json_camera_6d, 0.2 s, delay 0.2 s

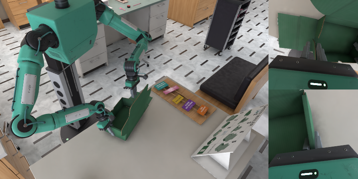R -126 264 1161, 42 80 44, -48 60 -64, 9. L -1 35 1271, 10 84 53, -48 50 -72, 21. Base. Camera 1014, 1 -72 -69
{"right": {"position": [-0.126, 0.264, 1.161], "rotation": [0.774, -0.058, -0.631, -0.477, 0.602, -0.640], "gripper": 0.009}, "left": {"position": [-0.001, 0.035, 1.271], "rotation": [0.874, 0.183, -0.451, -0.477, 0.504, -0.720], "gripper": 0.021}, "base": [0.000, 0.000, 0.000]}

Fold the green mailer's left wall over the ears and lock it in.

{"right": {"position": [-0.125, 0.269, 1.163], "rotation": [0.756, -0.080, -0.649, -0.478, 0.609, -0.632], "gripper": 0.000}, "left": {"position": [0.044, -0.021, 1.333], "rotation": [0.878, 0.318, -0.357, -0.439, 0.243, -0.865], "gripper": 0.000}, "base": [0.000, 0.000, 0.000]}
